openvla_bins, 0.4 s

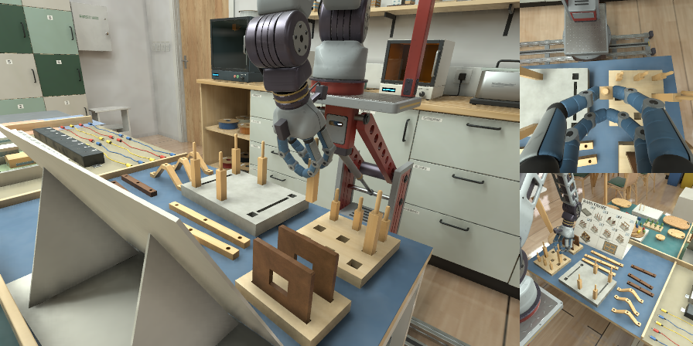R 99 -14 607, 28 73 62, 72 26 -64, 11, tips 18 -13 146, 18 14 146, -18 5 143, -18 -5 143. Base. Camera 356, 3 -93 -36

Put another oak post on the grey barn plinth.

115 110 181 128 128 128 0 128 128 128 128 128 128 128 128 128 128 128 128 128 128 128
